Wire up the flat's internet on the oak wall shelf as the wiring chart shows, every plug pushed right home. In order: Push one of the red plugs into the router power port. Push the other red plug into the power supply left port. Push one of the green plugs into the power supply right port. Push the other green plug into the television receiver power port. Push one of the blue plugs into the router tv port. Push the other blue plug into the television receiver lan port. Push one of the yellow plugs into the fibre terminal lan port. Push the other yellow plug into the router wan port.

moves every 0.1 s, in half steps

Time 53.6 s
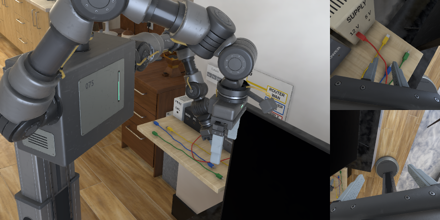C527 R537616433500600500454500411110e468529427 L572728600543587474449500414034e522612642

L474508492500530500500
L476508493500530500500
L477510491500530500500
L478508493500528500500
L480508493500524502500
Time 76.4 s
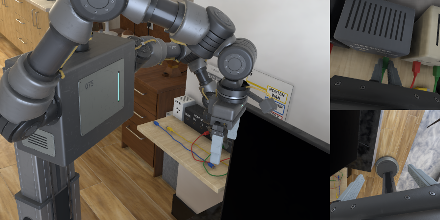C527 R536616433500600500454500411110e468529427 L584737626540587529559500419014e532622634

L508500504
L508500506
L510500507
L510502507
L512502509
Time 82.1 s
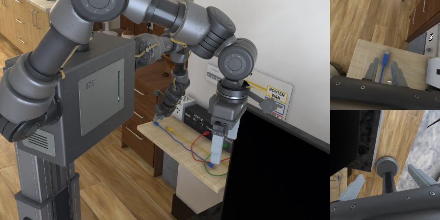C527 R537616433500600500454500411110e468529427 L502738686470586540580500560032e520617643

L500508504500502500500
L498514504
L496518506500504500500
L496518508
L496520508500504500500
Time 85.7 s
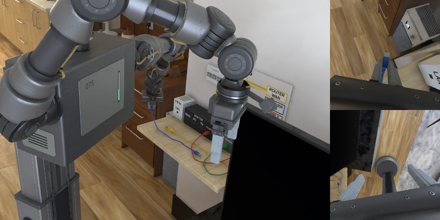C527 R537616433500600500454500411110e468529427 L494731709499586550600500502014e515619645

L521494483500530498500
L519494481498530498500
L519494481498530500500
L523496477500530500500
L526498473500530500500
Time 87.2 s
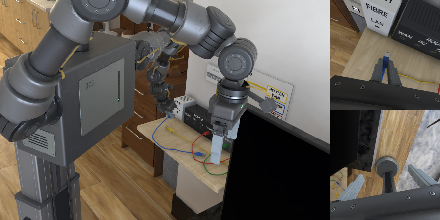C527 R537616433500600500454500411110e468529427 L521729680535586536573500431014e515609645

L543502450500514500500
L545504451498512500500
L545506453500510500500
L545506453500510500500
L545508453500510500500
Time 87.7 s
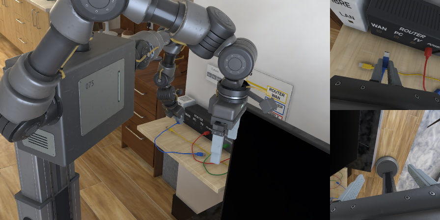C527 R537616433500600500454500411110e468529427 L532731668538586533565500424014e516607645

L543508452498510500500
L541510454500510500500
L536508460500508500500
L528508470500506500500
L521504479500504500500
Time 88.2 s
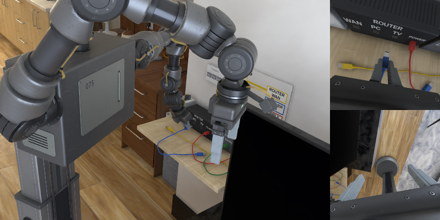C527 R537616433500600500454500411110e468529427 L541733659540587530560500420014e517608645

L511502489
hold
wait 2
L500500500
hold
L506502502
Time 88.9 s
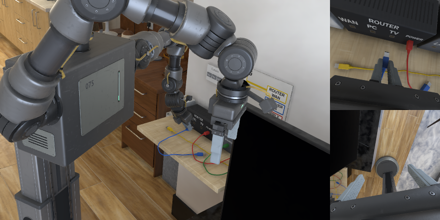C527 R537616433500600500454500411110e468529427 L542733658541586529559500419014e517608645

L510502507
L517506509
L523508511500502500500
L527508512
L525508512
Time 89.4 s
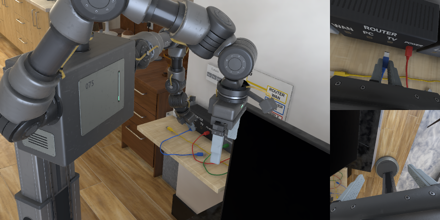C527 R537616433500600500454500411110e468529427 L547735660541586529559500419014e518610644

L523508511
L519506511
L514504507
L512502505
hold
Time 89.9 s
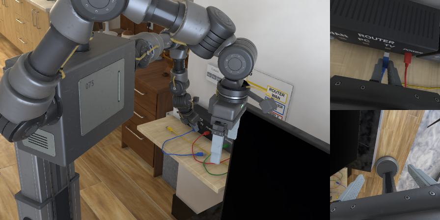C527 R537616433500600500454500411110e468529427 L552736663541586529559499419014e518612644

hold
hold
L500500502
L504500504
hold
L506500502
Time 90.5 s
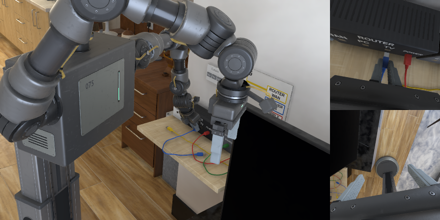C527 R537616433500600500454500411110e468529427 L552737663541586529559500419014e519612644

L504500502
L504498502
L504498502
L504498502
L504500502
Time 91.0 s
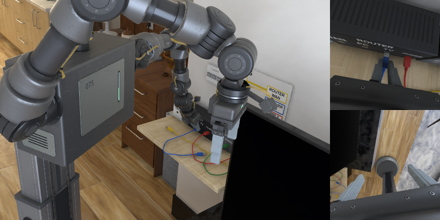C527 R537616433500600500454500411110e468529427 L553736664541586529559500419014e519612644

L504500502
L504500502
L504500502
L504500504
L504500504
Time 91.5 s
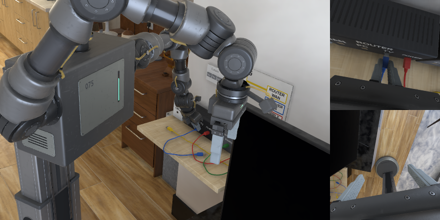C527 R536616433500600500454500411110e468529427 L554736664541586529559500419014e519612644

L506500504
L506500504
L506500504
L506500504
L506500504
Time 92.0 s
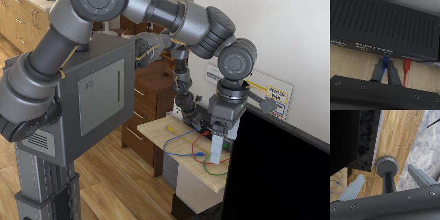C527 R537616433500600500454500411110e468529427 L555736665541587529559500419014e519612644

L508500506
L510500507
L510500507
L512500509
hold
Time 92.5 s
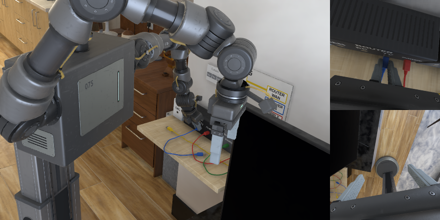C527 R536616433500600500455500411110e468529427 L555736665540587528558500419014e519612644

L513500509
L513500511
L515500511
L512500509
L512500509
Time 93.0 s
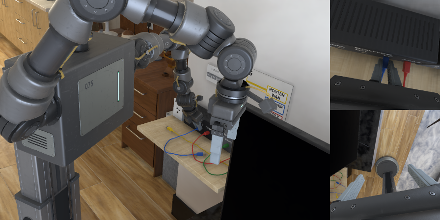C527 R536616433500600500455500411110e468529427 L556736666540587528558500419014e519613644

hold
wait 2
L506500504
L502500502502500498516
L500500500
hold
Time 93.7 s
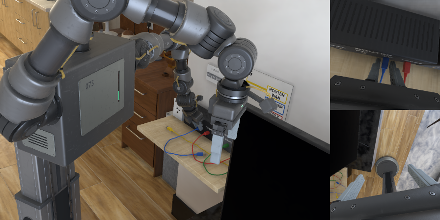C527 R537616433500600500454500411110e468529427 L556736666540587529558500419030e519612644

hold
L498496498
L494486496
L490474493
L485466487500504500505
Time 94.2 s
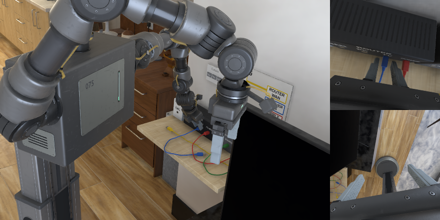C527 R537616433500600500454500411110e468529427 L555734665541587529558500419030e518610644

L479466479500506500500
L478474467500512500497
L483484455500518500500
L491492443500522500500
L500494434500522500500
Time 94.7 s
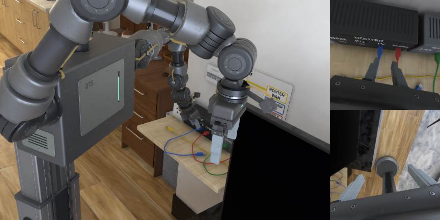C527 R536616433500600500454500411110e468529427 L551728656544587524548500412032e516604645

L502496428500522500500
L500498426498522500500
L498500430498522500500
L498502434500522500500
L498508436500522500500
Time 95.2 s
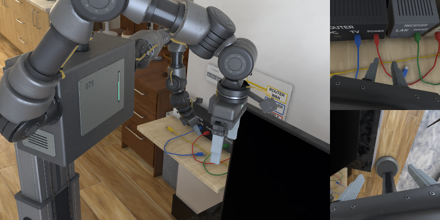C527 R537616433500600500454500411110e468529427 L551728640547587516533500405032e517605645

L498514438500522500500
L497522442500522500500
L497528444498522500500
L497532448498520500500
L497530456500516500500
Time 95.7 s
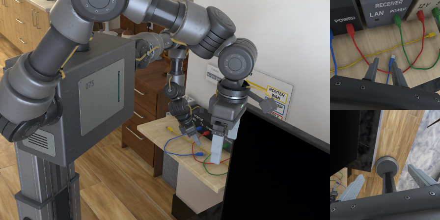C527 R537616433500600500454500411110e468529427 L551734624549587506512500401032e519613643

L498524466500512500500
L497516476500510500500
L499508488
hold
hold
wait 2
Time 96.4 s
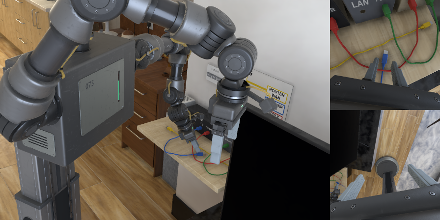C527 R537616433500600500454500411110e468529427 L550737619550587503505500400032e520617642

L502504500
L504508498500498500500
L506514498
L506518500500498500503
L506520500500496500500
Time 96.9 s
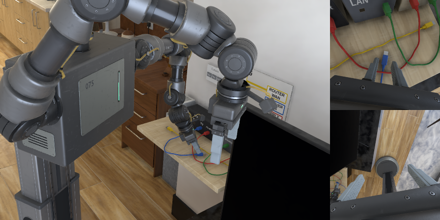C527 R537616433500600500454500411110e468529427 L551739619550587503506500400032e520620642

L508520500
L508518500
L508516498500498500496
L504512498
L504508500500498498500
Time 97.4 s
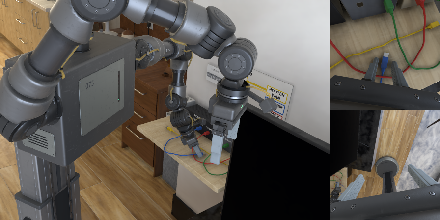C527 R537616433500600500454500411110e468529427 L553744619550587504509500400032e521624641

hold
hold
hold
L500500498500500500469
hold
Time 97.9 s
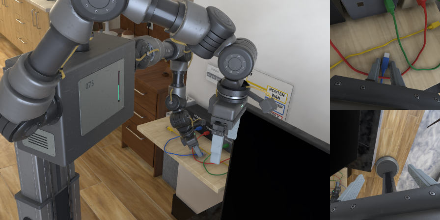C527 R537616433500600500454500411110e468529427 L554745619550586504509500400017e521625640

hold
hold
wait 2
L504494504500496500500
L508488506500490502500
L513482511500482502500
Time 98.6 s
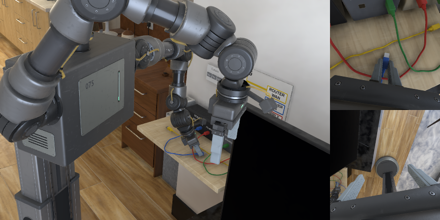C527 R537616433500600500454500411110e468529427 L555744619550586506512500401014e521624641

L519480515500478500500
L521480517500476500500
L521484519500476500500
L519486521500476502500
L519488521500476500500
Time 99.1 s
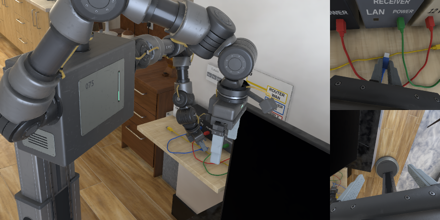C527 R537616433500600500454500411110e468529427 L559740624547587515532499405014e522620641

L519490521502476500500
L519490521502476500500
L521490523500476500500
L523492523500478500500
L525494524500482500500
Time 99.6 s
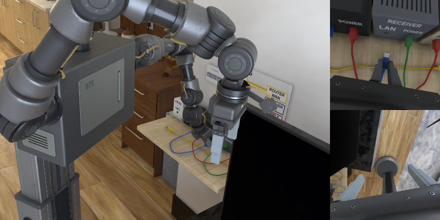C527 R537616433500600500454500411110e468529427 L564737630543587525551500414014e523618641

L527494524500486502500
L525496524500490500500
L523496519500492500500
L519498515500494500500
L515498511
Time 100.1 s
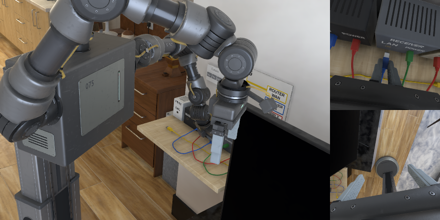C527 R537616433500600500454500411110e468529427 L571737635541587529558500419014e524618640

L508498504500498500500
L502498502
hold
hold
hold
L504500502
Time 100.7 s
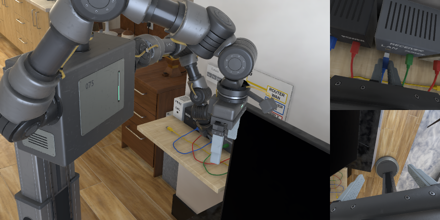C527 R537616433500600500454500411110e468529427 L572736636540587529559500419014e524618640

L506500504
L506500502
L504500502
L504498502
L504498502
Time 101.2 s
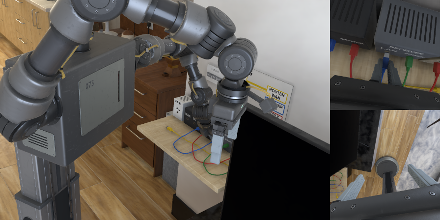C527 R537616433500600500454500411110e468529427 L573737637540587529559500419014e524619640

L504498502
L504500502
L504500502
L504500502
L504500502
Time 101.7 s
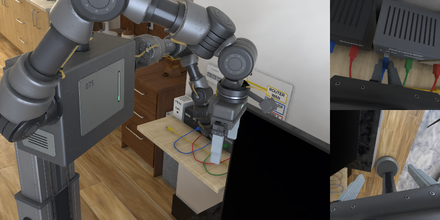C527 R537616433500600500454500411110e468529427 L574737637540587529559500419014e524619640

L504500504
L504500504
L504500504
L506500504
L508500504
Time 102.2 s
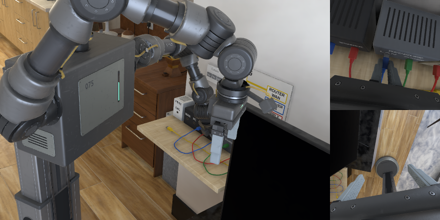C527 R536616433500600500454500411110e468529427 L574737638540587529559500419014e524619640

L508500504
L506500504
L506500504
L508500506
L510500507
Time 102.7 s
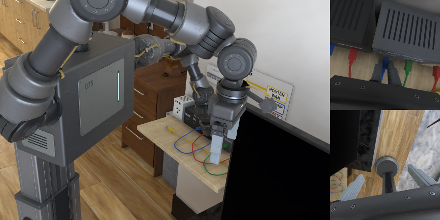C527 R536616433500600500455500411110e468529427 L575737638540587529559500419014e524619640

L510500509
L512500509
L512500509
L513500509
L512500509
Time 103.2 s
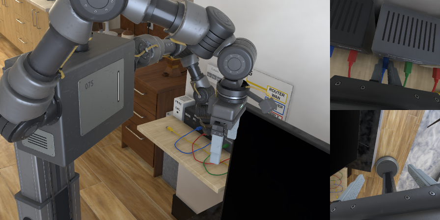C527 R536616433500600500455500411110e468529427 L576737639539587529559500419014e525619640

L512500509
hold
L512500509
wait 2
L506500504
L502500502502500496516
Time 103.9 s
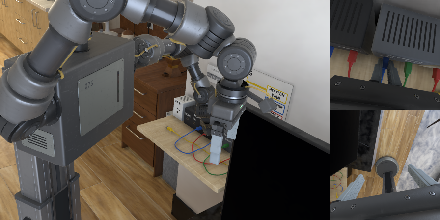C527 R536616433500600500454500411110e468529427 L576736639539587528559500419014e525619639

L500500500
hold
hold
L496496498
L492484494500498500500
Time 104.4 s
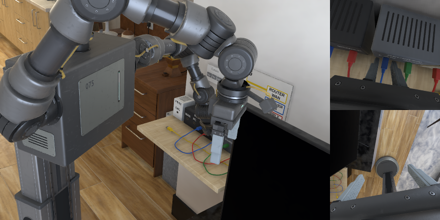C527 R537616433500600500454500411110e468529427 L576736639541587529559500419030e525619640

L487468491502494500500
L479462489502488500505
L471464488500482500500
L464470496500476500500
L460480504500472500500
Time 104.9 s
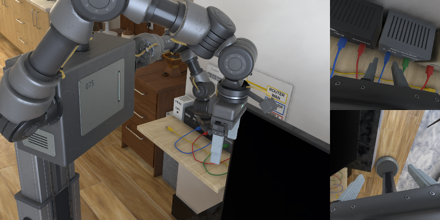C527 R537616433500600500454500411110e468529427 L571729637538586533566500425035e523613641

L455486513500470500497
L455488517500468500500
L453490523500468500500
L450492525500468500500
L450494529502468500500
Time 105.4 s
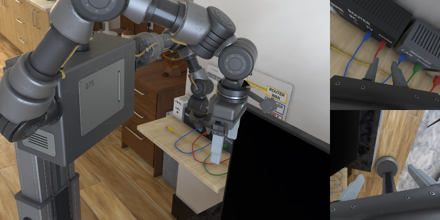C527 R537616433500600500454500411110e468529427 L560726641528586542584499445032e522611642

L452496529502468500500
L456498529500468500500
L460500530500468500500
L464502528500468502500
L467502524500468502500
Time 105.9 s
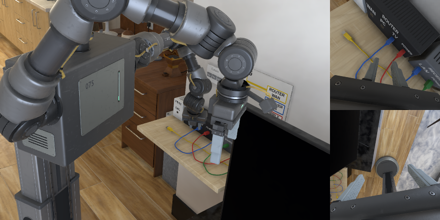C527 R537616433500600500454500411110e468529427 L548725649514586549596499473032e521610643

L469502522500468500500
L469502522500468500500
L469504522500468500500
L468504524500468500500
L469506522500468500500
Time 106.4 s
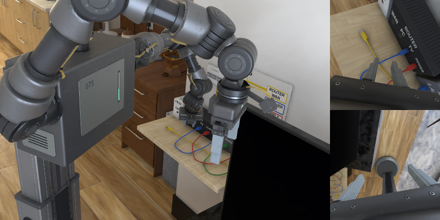C527 R537616433500600500454500411110e468529427 L540726654500586550600499501032e521610642

L468506524500468500500
L470508524500468500500
L470508524500468500500
L470510524500468500500
L470510524500470500500
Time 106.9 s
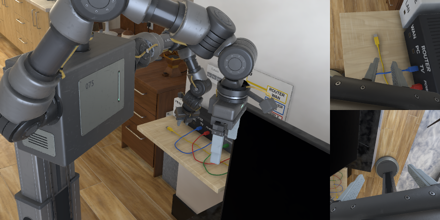C527 R537616433500600500454500411110e468529427 L532728660486586549596499529032e521611642

L470512526500470500500
L470514526500470500500
L470520530500468500500
L472526532500468500500
L474528533500472500500
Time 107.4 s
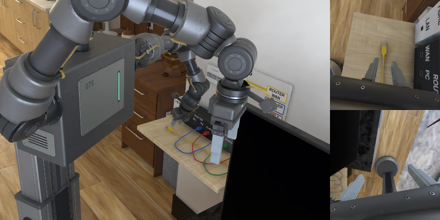C527 R537616433500600500454500411110e468529427 L525732667475586544586499551032e522615642

L478526529500476500500
L483520521500480500500
L489514513500486500500
L496506506
L498502502
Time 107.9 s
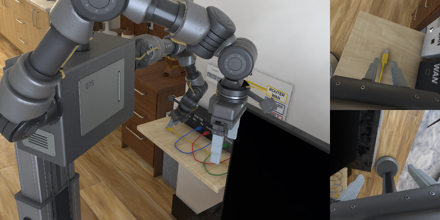C527 R537616433500600500454500411110e468529427 L521738672467586539575499566032e522620641

hold
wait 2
L500504502
L498508504
L496514504
L494516506498500500500
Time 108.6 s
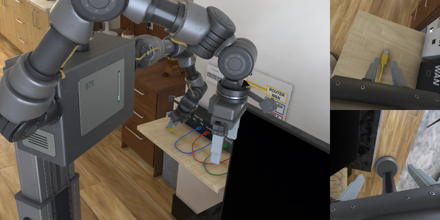C527 R537616433500600500454500411110e468529427 L521739673468586539575499566032e522621640

L494520508
L496520508
L496518506
L496514506
L496512504
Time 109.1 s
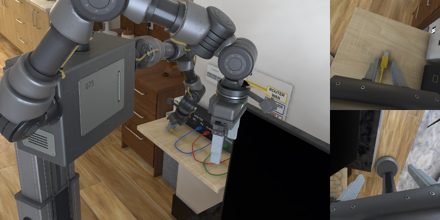C527 R537616433500600500454500411110e468529427 L519743675468587538575500566032e523625640

L498508502
hold
hold
L500500500500500500468
hold
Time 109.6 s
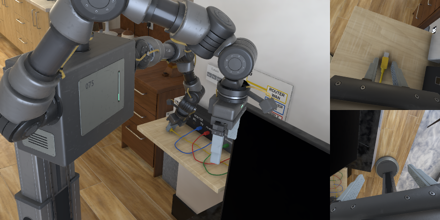C527 R537616433500600500454500411110e468529427 L519745675468587538575500566025e523626639

hold
hold
hold
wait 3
L493494510500502500500
L487490519500504500500
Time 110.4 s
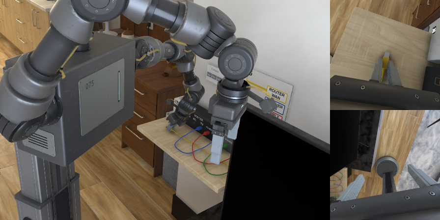C527 R537616433500600500454500411110e468529427 L518744677468587538576500565014e523626639

L478484533500508500500
L472482540500510500500
L467480546500510502500
L467484546500508502500
L469488546502508500500
